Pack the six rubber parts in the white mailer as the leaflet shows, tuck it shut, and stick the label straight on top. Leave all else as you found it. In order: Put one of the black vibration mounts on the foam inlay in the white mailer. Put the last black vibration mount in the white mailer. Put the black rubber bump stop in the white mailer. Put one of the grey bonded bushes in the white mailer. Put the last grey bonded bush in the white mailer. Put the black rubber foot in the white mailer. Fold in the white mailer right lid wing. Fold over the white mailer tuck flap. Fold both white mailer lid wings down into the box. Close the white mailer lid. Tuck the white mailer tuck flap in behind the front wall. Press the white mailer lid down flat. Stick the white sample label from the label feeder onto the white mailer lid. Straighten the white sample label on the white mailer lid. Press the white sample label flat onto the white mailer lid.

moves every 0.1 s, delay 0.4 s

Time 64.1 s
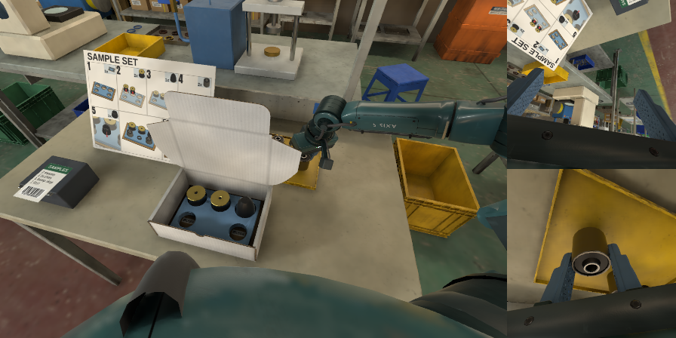C549 R538624372490595529406500466040e601550314 L397526342464578552417499445110e380510253 E483549

R518474478500504500500
R515476475500505500500
R511479471500506499500
R507481468499506500500
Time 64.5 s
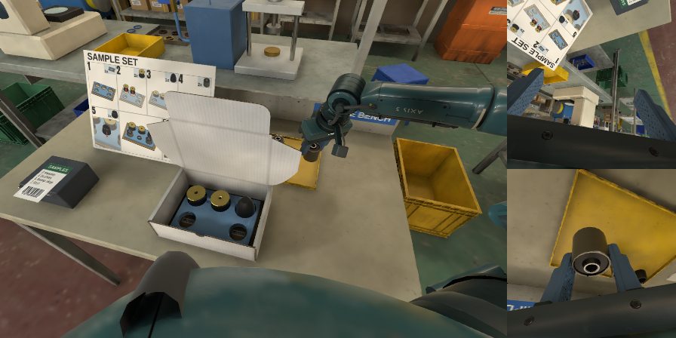C549 R543611367491595529405500468040e610544308 L397526342464578552417499445110e380510253 E483549

R500484466499507500500
R494486467500507500500
R487490467500508500500
R482493467500508500500
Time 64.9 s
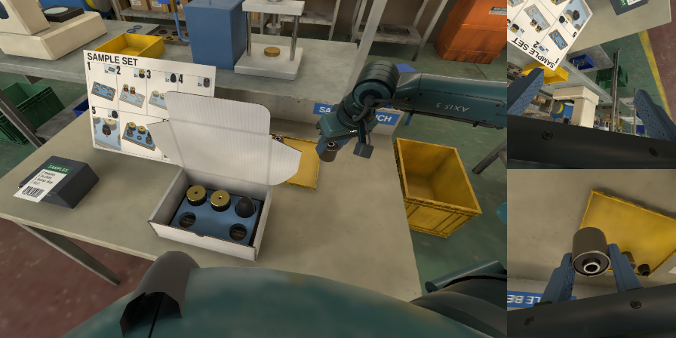C549 R549600354493595529403500477040e617541300 L397526342464577552417499445110e380510253 E483549

R479497469499508500500e489498515
R477499472499508500500
R472502478500508500500
R467505483500508500500
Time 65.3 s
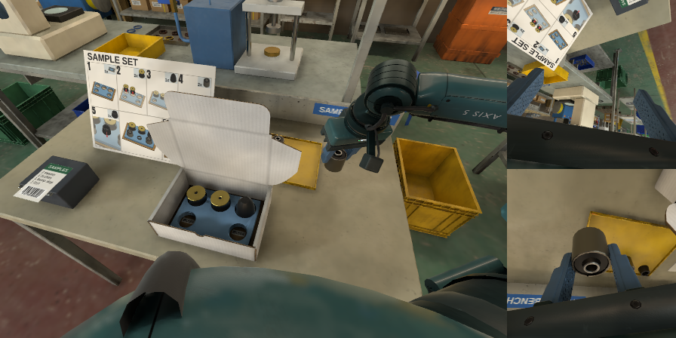C549 R546596341496595530401500487040e617541299 L397526342464577552417499445110e380510253 E483549

R463508488500508500500
R462509491500508500500
R462509491500507500500e455507531
R463509491500507501500
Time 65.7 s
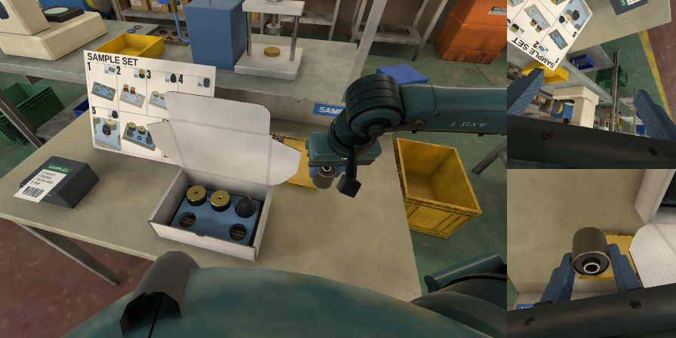C549 R533596330501595530400501500040e608542310 L397526342464577552417499444110e380510253 E483549

R463508493500506501500
R462508495500505500500
R461509497500505500500
R461508499500504500500
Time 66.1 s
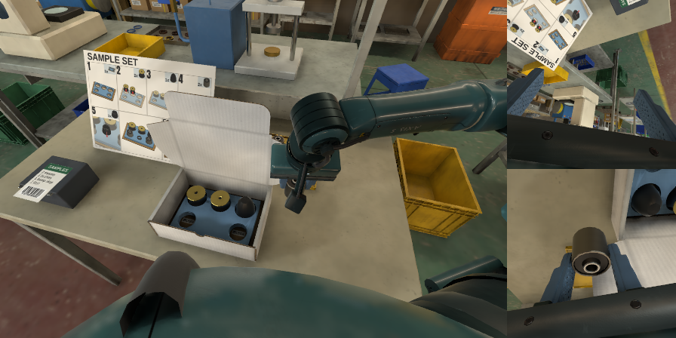C549 R519599326504595530400501510040e589544323 L397525342464577552417499445110e380510253 E483549

R462507499500504500500
R463506498500504501500
R462506498500504501500
R462506499500503501500
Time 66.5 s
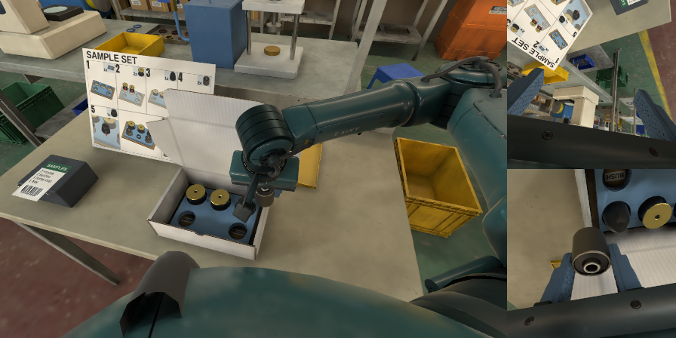C549 R501603324506595529402501518040e570548330 L397525342464577552417499444110e380509253 E483549

R462507499
R462508500
R460508501500500500500
R460509502
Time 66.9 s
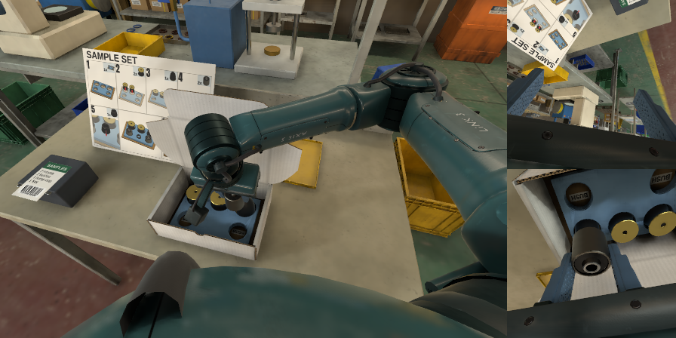C549 R487605324508595529403501524040e552550331 L397525342464577552417499444110e380509253 E483549

R464511502
R471515501
R480521501
R489526501
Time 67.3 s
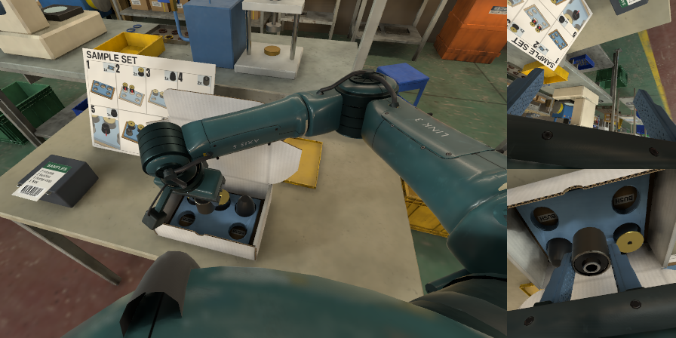C549 R470609324508596528403501525040e536552328 L397525342464577552417499444110e380509253 E483549

R495524501
R498519500
R499510500
hold
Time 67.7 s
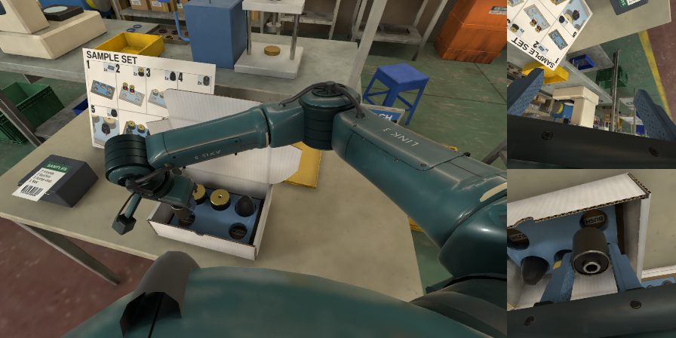C549 R459618325508595529403501524040e528556325 L397525342464577552417499444110e380509253 E483549

hold
hold
R501500501
R502501504
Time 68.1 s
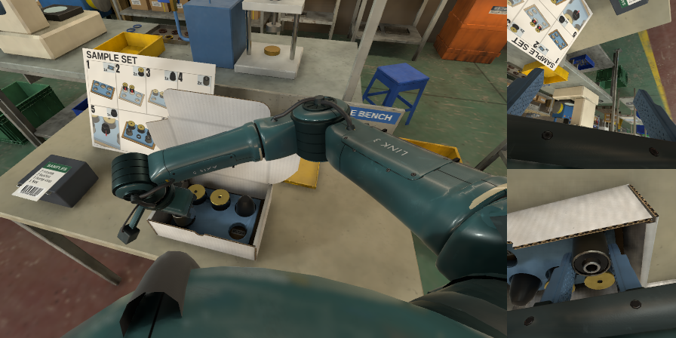C549 R458623325508596529403501524040e527559324 L397525342464577552417499445110e380509253 E483549

R502503505
R502503505
R501503503
R500503501
R500503500
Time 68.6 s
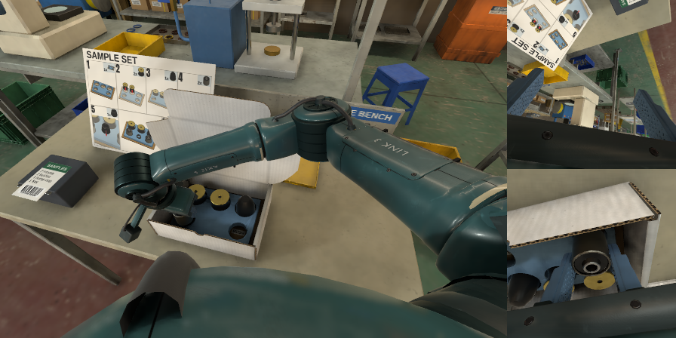C549 R459624326508596529403501524040e528559324 L397525342464577552417499445110e380509253 E483549

R500503500
R500503500
R500503500
R500503500
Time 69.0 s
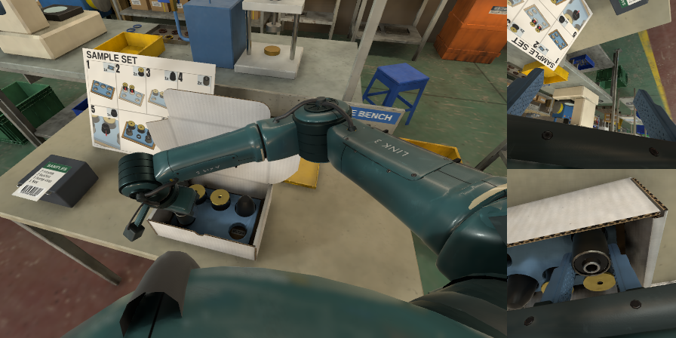C549 R459626327508595529403501524040e528559324 L397525342464577552417499445110e380509253 E483549

hold
hold
hold
R501503500
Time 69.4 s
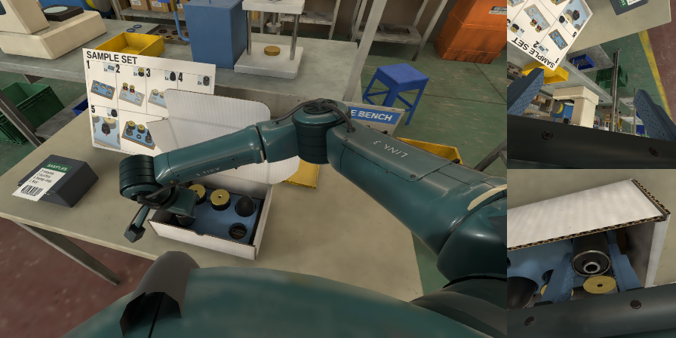C549 R459626327508595529403501524040e528560324 L397525342464577552417499445110e380510253 E483549

hold
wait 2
R500501501
R500502501
R500503500
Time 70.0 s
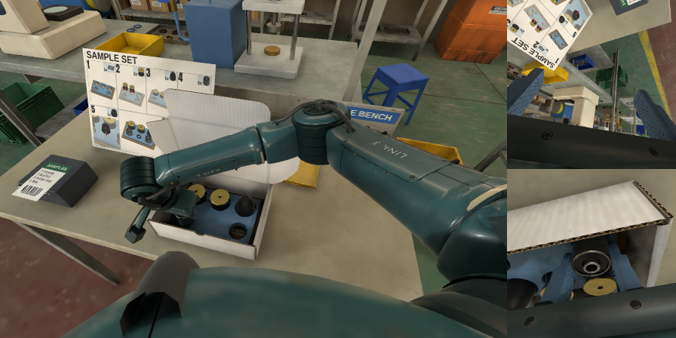C549 R459627327508596529403501524040e528560324 L397525342464578552417499445110e380510253 E483549

R500503500
hold
hold
hold
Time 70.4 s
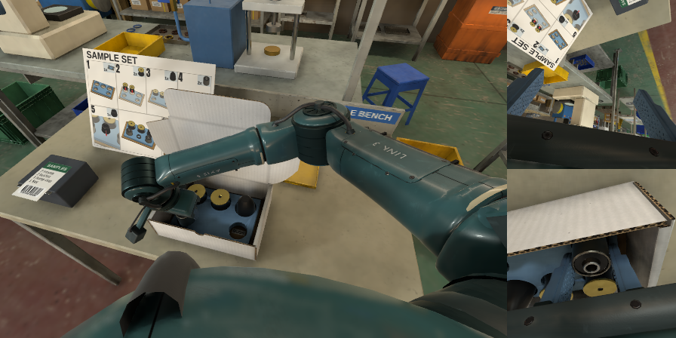C549 R459628327508596529403501524040e528560324 L397525342464577552417499445110e380509253 E483549

R500501500
R500502500
R500503499
R500503499
R500503500
R500504500
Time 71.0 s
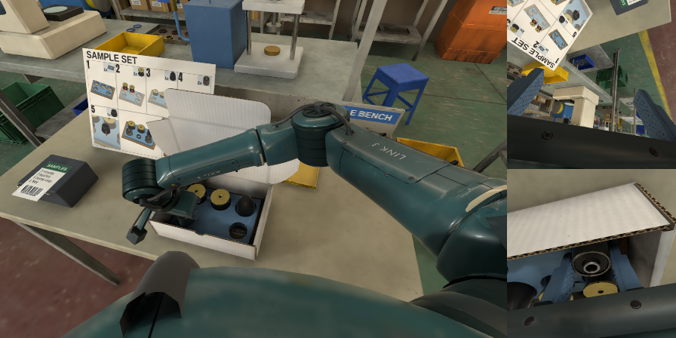C549 R459629327508596529403501524040e528561324 L397525342464577552417499445110e380509253 E483549

hold
hold
R500503500
hold
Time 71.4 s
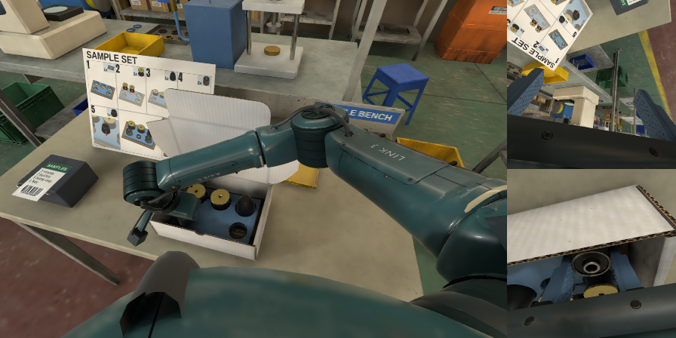C549 R459630327508595529403501524040e527561323 L397525342464577552417499445110e380509253 E483549

hold
hold
R500500500500500500514
R500500500500500500508
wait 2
R500497500
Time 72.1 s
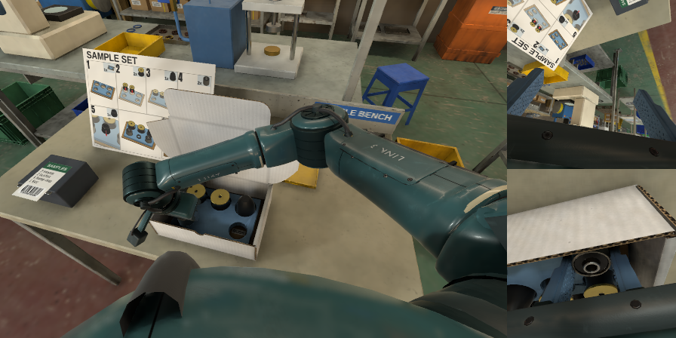C549 R459630327508595529403501525040e527561323 L397525342464577552417499445110e380510253 E483549

R500491501
R501481501
R502472500499500500504
R507469499499500500503
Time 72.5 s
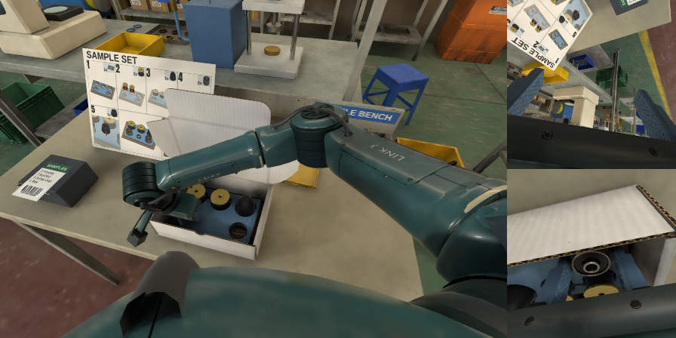C549 R459629327508595529403501525048e527561323 L397525342464577552417499445110e380509253 E483549

R515471498
R525476497
R535481497500501500500
R540483497500501500504
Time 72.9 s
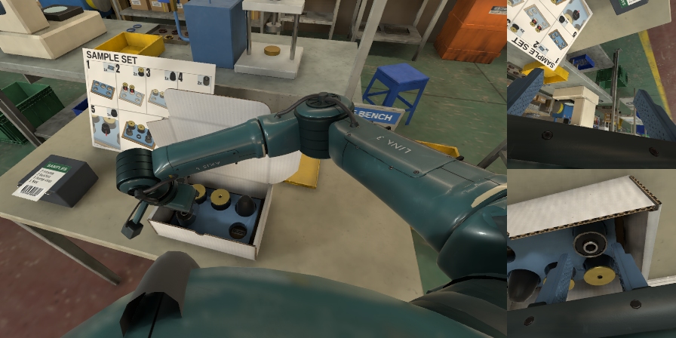C549 R460619327508596529403501524051e529556326 L397525342464577552417499445110e380509253 E483549

R541484496
R541486497500500500505
R541489498500499499500
R541491499500497499500
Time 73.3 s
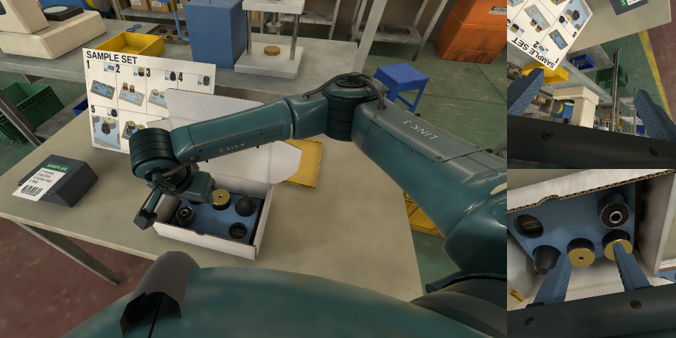C549 R474610325507595529403500525051e542551330 L397525342464577552417499445110e380509253 E483549

R541492500500496499500
R541493501500496500500
R541493500499496500500
R541492501499495499500
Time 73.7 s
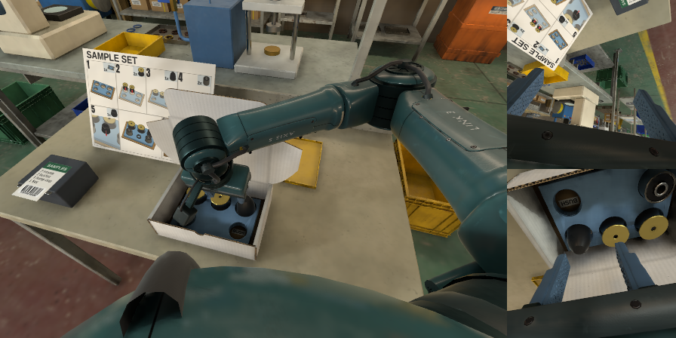C549 R493604324506595529402500522056e559548331 L397525342464577552417499445110e380510253 E483549

R541491502500494499504
R541491505500494500500
R541490508500493500500
R541489509500493499497
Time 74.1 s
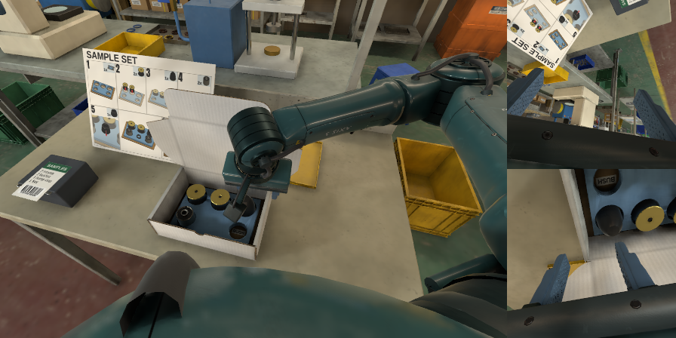C549 R511601325505596529401500515056e579545328 L397525342464577552417499445110e380510253 E483549

R540488510500492499500
R538490512500492500500
R535494515500492500500
R530498522500492500500
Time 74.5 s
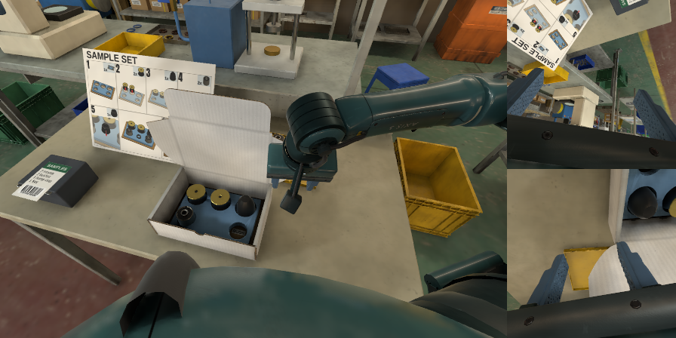C549 R526597327502595530400500506057e599541317 L397525342464577552417499445110e380510253 E483549

R524501530500491500500
R519504535500491500500
R517506537500492499500
R512508538500493499500
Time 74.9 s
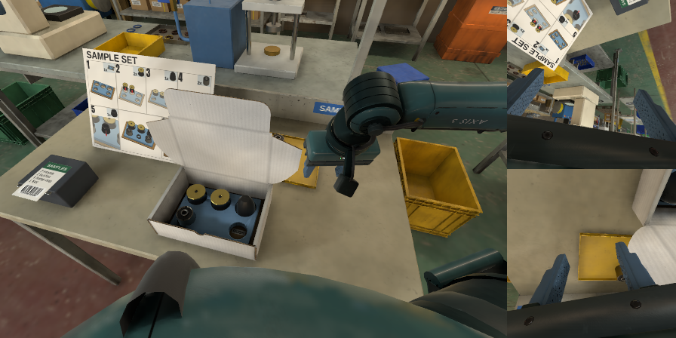C549 R542594336497595530400500492057e615539303 L397525342464577552417499445110e380510253 E483549

R503510538500494500500
R493511538501495500500
R487512538501495500500
R484512538500495500500
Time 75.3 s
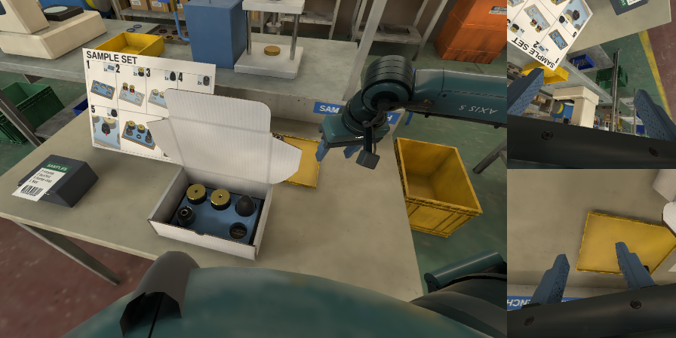C549 R548597349495596529402500482057e617540300 L397525342464577552417499445110e380510253 E483549

R482513538500496500500e475503525
R480515536501496500500
R479517534501497500500
R477519530501497500500
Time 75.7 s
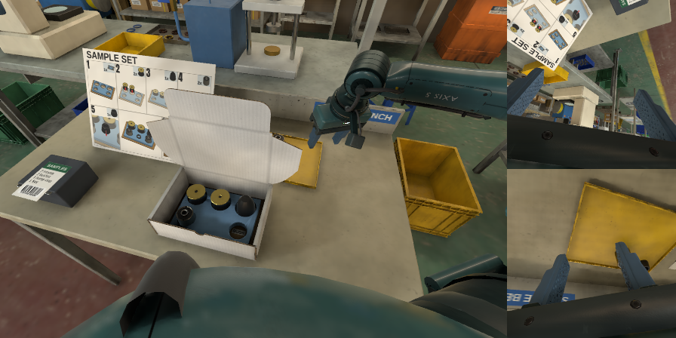C549 R544602366492596528403500475057e609542309 L397525342464577552417499444110e380509253 E483549

R474521527
R474521525500498500500
R475520523500498500500
R479517520501498500500
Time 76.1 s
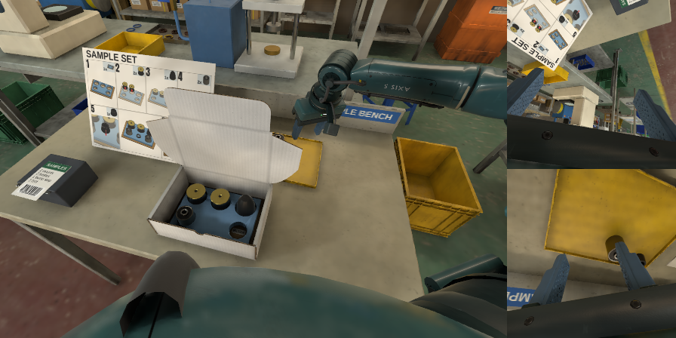C549 R534609382491596528405500469057e597544318 L397524342464577552417499445110e380509253 E483549

R483514515
R489509509500499500500
hold
hold
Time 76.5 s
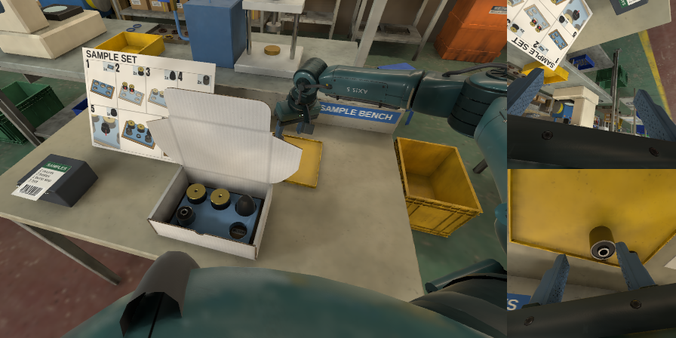C549 R525617390490596528406500467057e584549325 L397524342464577552417499444110e380509253 E483549

hold
R500503501e498497500 Le498496499
R499506502
R498509502501500500500
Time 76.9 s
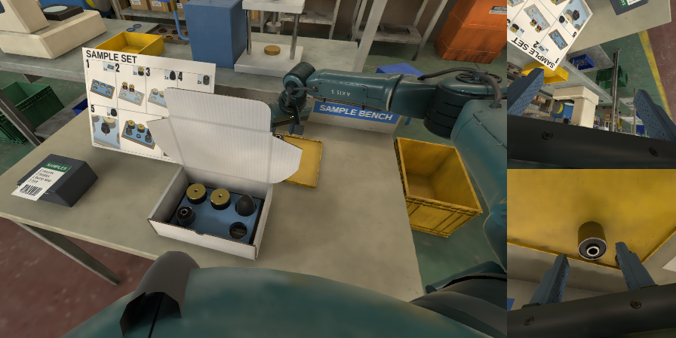C549 R523619392490596528406500466057e580550326 L397524342464577552417499445110e380509253 E483549

R497512503
R498513505
R498514505500500500503
R497514504
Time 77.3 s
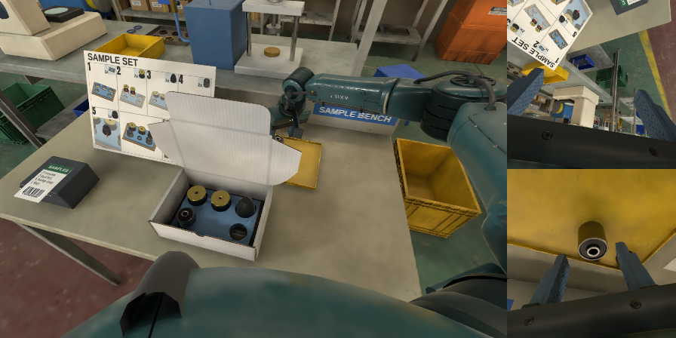C549 R522624393490595528406500466057e578552327 L397526342464578552417499444110e380510253 E483549

R498513503501500500497
R498510502
R499506502
R500503501
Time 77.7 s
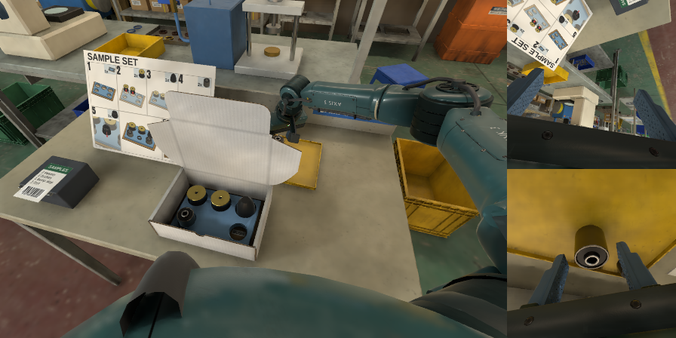C549 R521629395490595528406500466060e575555327 L397526342464577552417499444110e380510253 E483549

hold
hold
R500500500500500500473
hold
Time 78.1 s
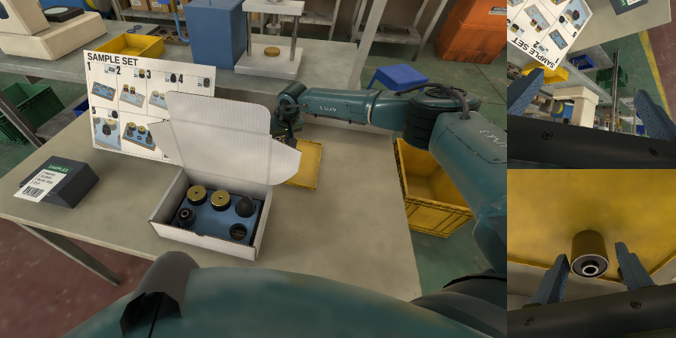C549 R521632396490595529406501466056e573556327 L397526342464577552417499445110e380510253 E483549

hold
hold
hold
hold
hold
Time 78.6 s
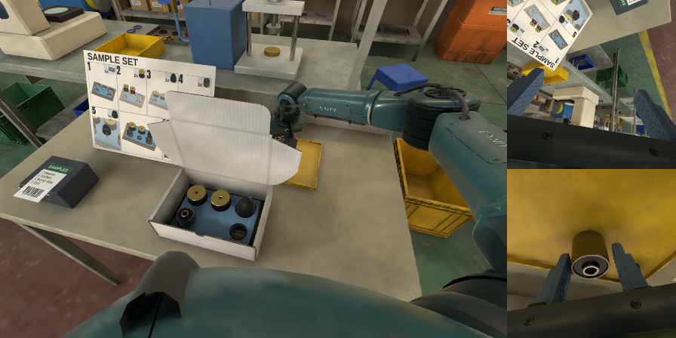C549 R521632396490595529406501466041e573556327 L397526342464577552417499445110e380510253 E483549

hold
R500493499
R500484497
R503474496500500501500
R505469494
R510469489499501500500
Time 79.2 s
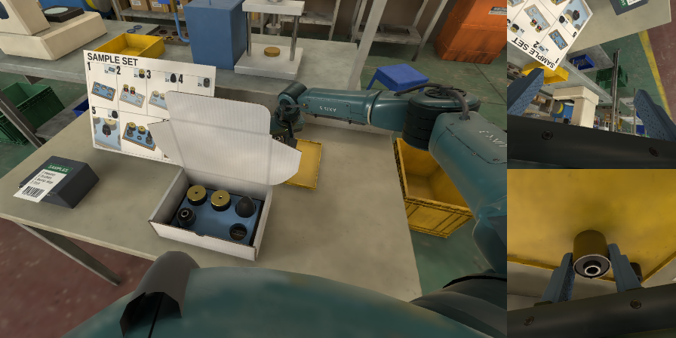C549 R520631395490595529406500466040e574556327 L397526342464578552417499445110e380510253 E483549

R513471483
R519476479499501500500
R524479476500502500500
R526481475500502500500
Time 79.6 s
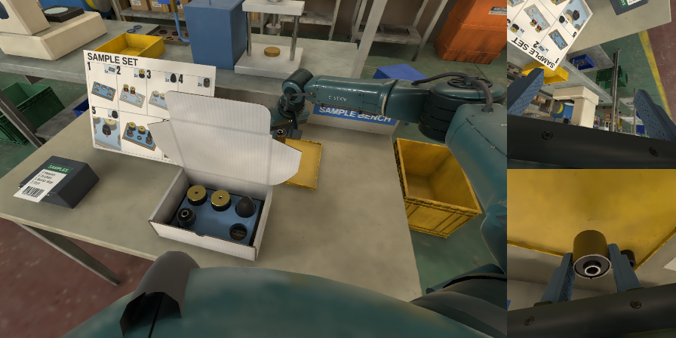C549 R523620392490595529406500467040e580550326 L397526342464577552417499445110e380510253 E483549

R525482474500502500500
R523483472499502500500
R521483470499502500500
R519485468499503500500
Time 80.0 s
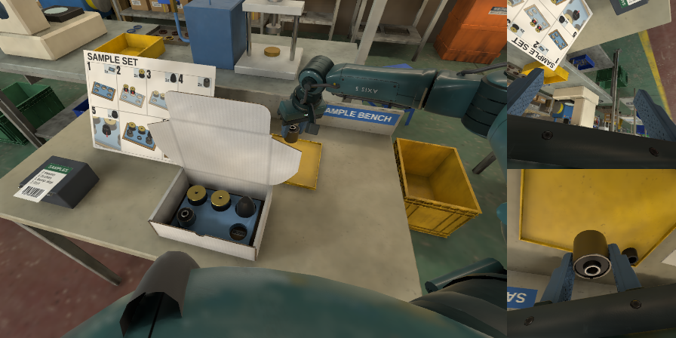C549 R533609381490595529405500469040e594545320 L397526342464577552417499445110e380510253 E483549

R517488467500504500500
R516488466500504500500
R514487466500504500500
R512488466499504500500
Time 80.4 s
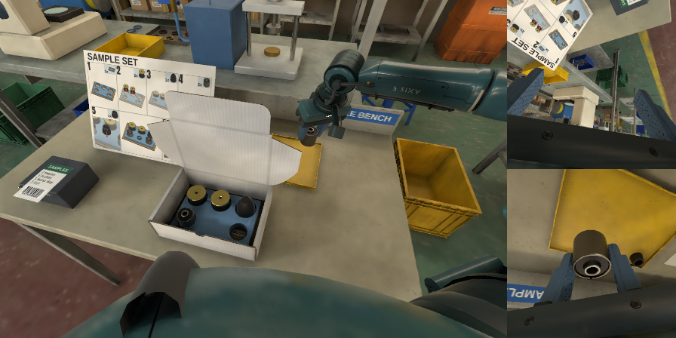C549 R542603369491595529404500473040e606542312 L397526342464578552417499445110e380510253 E483549

R509491465499505500500
R502493464500506500500
R494494464500507500500
R487496464499508500500
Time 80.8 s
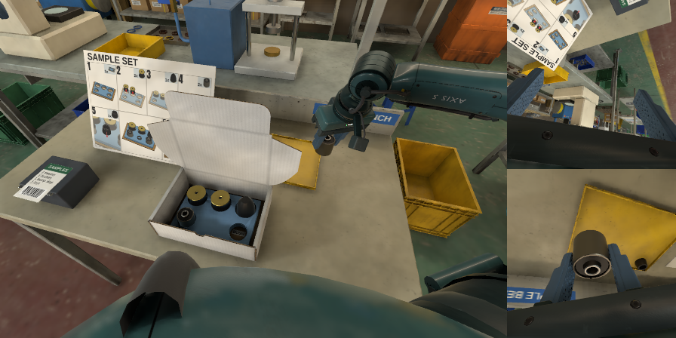C549 R547598356493595530403500478040e615540302 L397526342464577552417499445110e380510253 E483549

R482497466499508500500e493497510
R477499469500508500500
R474501474500508500500
R470505480499508500500
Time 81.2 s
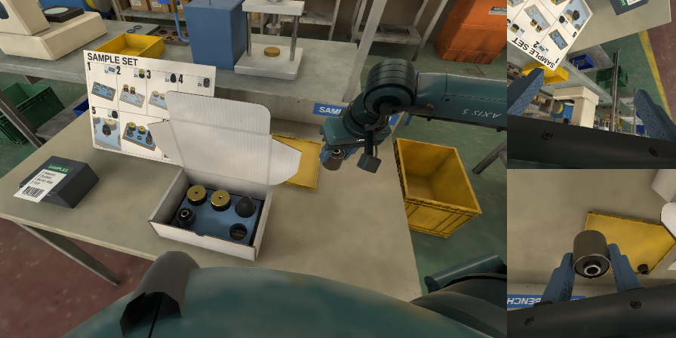C549 R545596341496595530401500488040e617540299 L397526342464577552417499445110e380510253 E483549

R467506485499508500500
R464508486500508500500
R462509486500508500500e455508533
R462509487500508501500
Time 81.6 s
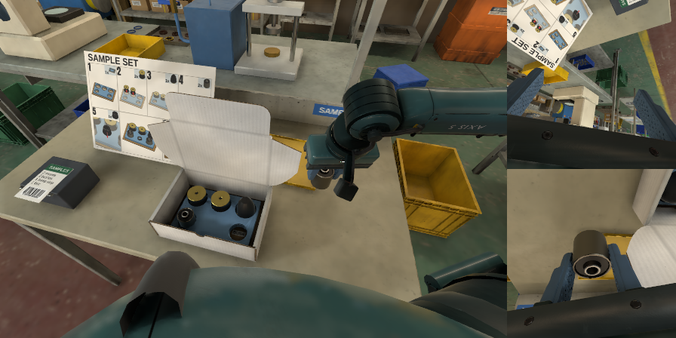C549 R535597330500595530400500500040e609541308 L397527342464577552417499444110e380510253 E483549

R463509489500508501500
R464511490500507500500
R464512492500505500500
R464514493500505500500e456510512
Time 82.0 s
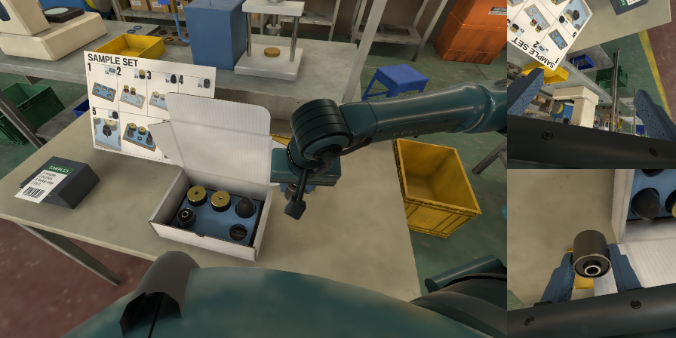C549 R519601324503595530401500511040e591545322 L397527342464577552417499444110e380510253 E483549

R465516494500505501500
R469520495500504501500
R475524496
R484528497500501500500
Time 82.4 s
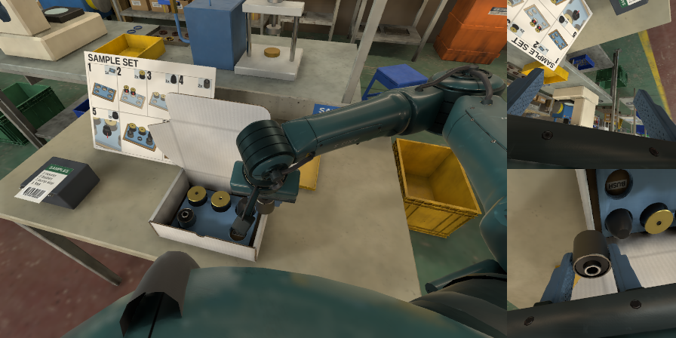C549 R504606320506595529402500521040e571550329 L397527342464577552417499444110e380510253 E483549

R492529497
R496525498
R497519498
R498510498
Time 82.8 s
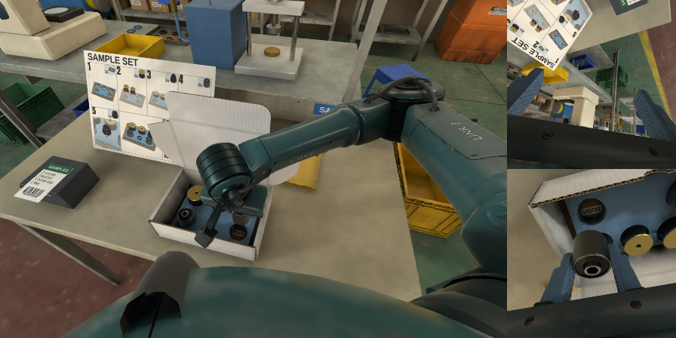C549 R493617318508595529403500525040e559556330 L397526342464577552417499444110e380510253 E483549

R500503499
hold
hold
hold
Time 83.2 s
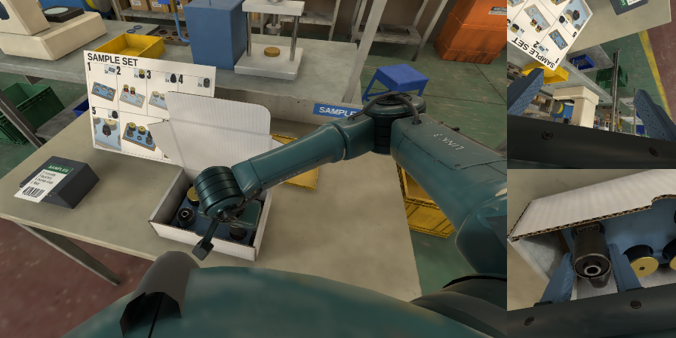C549 R492624318507595529403500525040e557560329 L397526342464577552417499445110e380510253 E483549

R500502500
R500505500
R500507499
R500507499
R500506499
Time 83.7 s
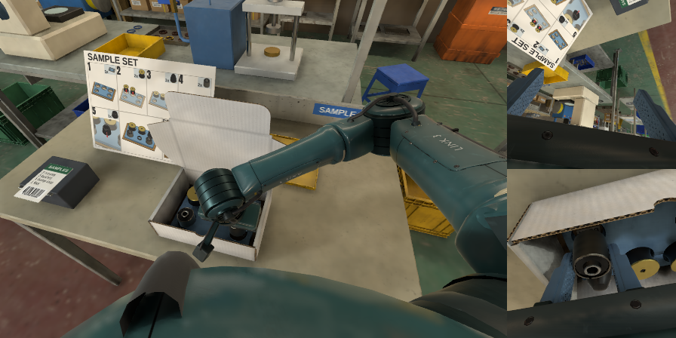C549 R492625318507595529403500525040e557560328 L397526342464577552417499445110e380510253 E483549

R501505500
R500504500
R500503500
R500503500
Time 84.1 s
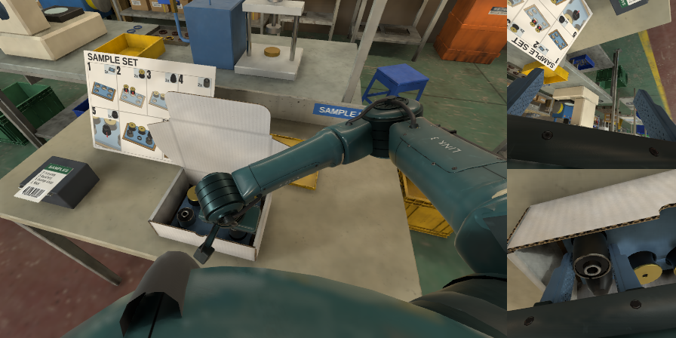C549 R492627318507595529403500525040e557562328 L397526342464577552417499445110e380510253 E483549

R500503500
R500502500
R500502500
R500503500
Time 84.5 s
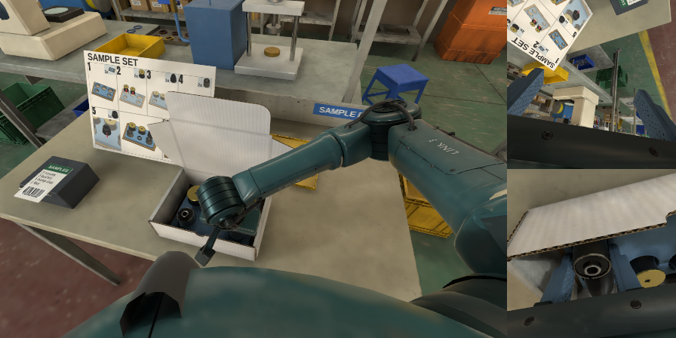C549 R492629317507595529403500525040e557562328 L397526342464577552417499445110e380510253 E483549

R500503500
R500503500
R500502500
R500502500
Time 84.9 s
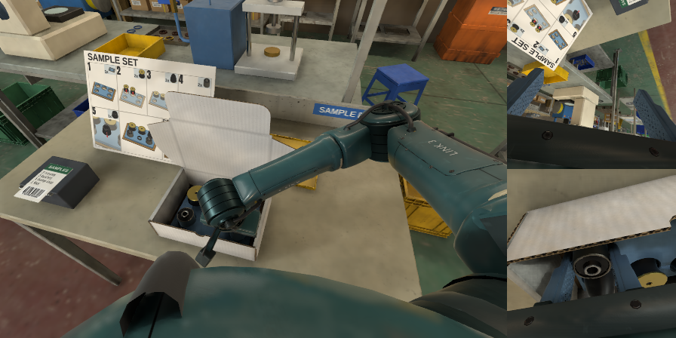C549 R492630317507595529403500525040e557563328 L397526342464577552417499445110e380510253 E483549

R500503500
R500503500
hold
hold
